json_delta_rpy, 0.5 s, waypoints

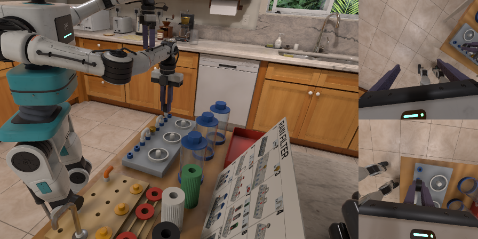R 526 -42 97, -1 0 -100, 86 -51 -1, 17. L 460 252 295, 0 0 -100, 21 -98 0, 128. Base. Camera 422 -960 536, 16 87 -47, 99 -15 5

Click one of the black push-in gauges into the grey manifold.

{"right": {"position": {"x": -1.4, "y": -1.1, "z": -9.0}, "rotation": {"roll": 0.1, "pitch": 0.0, "yaw": 0.0}, "grip": 0.00}, "left": {"position": {"x": -0.1, "y": 0.2, "z": -0.2}}, "base": {"forward": 0.1, "left": 0.0, "turn_left": 0.0}}
